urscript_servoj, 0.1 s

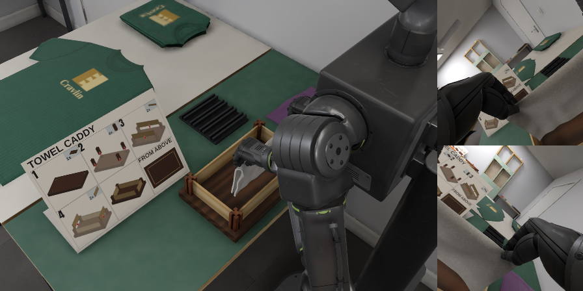R joints -23 36 -42 140 -42 -64 61, 323 -124 250, 39 0 -92, 92 1 39, 1, tips 12 26 105, 15 39 104, 3 39 106, -11 38 102, -24 40 91. L joints -30 13 -41 135 -51 -58 47, 320 67 247, 39 0 -92, -92 -1 -39, 0, tips 12 -27 105, 16 -40 105, 3 -40 106, -11 -38 102, -24 -40 92. Torso joints 945. Base. Camera -144 639 1106, 47 -48 -74, -71 -70 0
servoj([-0.4000, 0.6264, -0.7305, 2.4487, -0.7267, -1.1221, 1.0675]) # right
rq_move(252) # right
set_thumb([0.012, 0.026, 0.105]) # right
set_index([0.015, 0.039, 0.104]) # right
set_middle([0.003, 0.039, 0.106]) # right
set_ring([-0.011, 0.038, 0.102]) # right
set_little([-0.024, 0.040, 0.091]) # right
servoj([-0.5214, 0.2250, -0.7087, 2.3511, -0.8935, -1.0097, 0.8162]) # left
rq_move(255) # left
set_thumb([0.012, -0.027, 0.105]) # left
set_index([0.016, -0.040, 0.105]) # left
set_middle([0.003, -0.040, 0.106]) # left
set_ring([-0.011, -0.038, 0.102]) # left
set_little([-0.024, -0.040, 0.092]) # left
set_torso([0.945])
set_base([0.000, 0.000, 0.0000])

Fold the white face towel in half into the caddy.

rq_move(255) # right
set_thumb([0.014, 0.044, 0.099]) # right
set_index([0.016, 0.030, 0.100]) # right
set_middle([0.004, 0.034, 0.103]) # right
set_little([-0.023, 0.040, 0.091]) # right
set_thumb([0.014, -0.043, 0.099]) # left
set_index([0.016, -0.030, 0.101]) # left
set_middle([0.004, -0.034, 0.103]) # left
set_ring([-0.011, -0.039, 0.102]) # left
set_little([-0.023, -0.041, 0.092]) # left
